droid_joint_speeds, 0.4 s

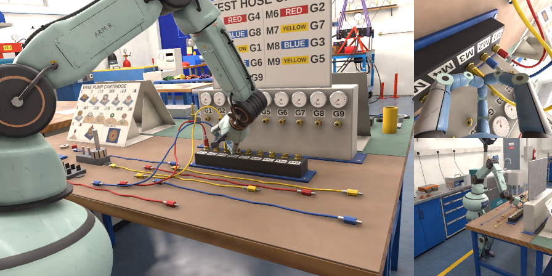R joints 22 47 97 89 54 -146, 594 -40 889, 54 63 -56, 35 44 83, 3, tips 0 -8 129, 10 4 134, -9 4 134. Torso joints 280. Base. Camera -315 -592 1179, 80 55 -25, 55 -83 -9

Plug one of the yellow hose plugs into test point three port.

[0.01, -0.06, 0.04, -0.02, 0.01, 0.02, 1.00, 0.000, 0.000, 0.000, -0.003, 0.001, -0.001, 0.000, 0.000, 0.000, 0.000, 0.000, 0.000, 0.000]
